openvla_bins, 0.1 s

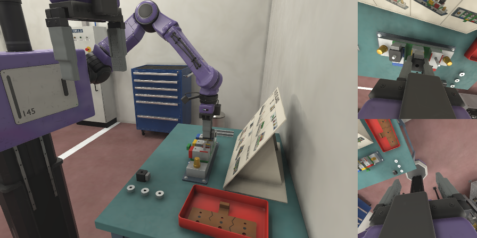R -137 -86 362, 2 94 35, -47 32 -82, 94. L 111 52 837, 2 94 35, -30 34 -89, 29. Base. Camera 468, -2 -94 -35

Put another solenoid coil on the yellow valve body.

128 128 128 128 128 128 255 128 131 129 128 128 128 63 128 128 128
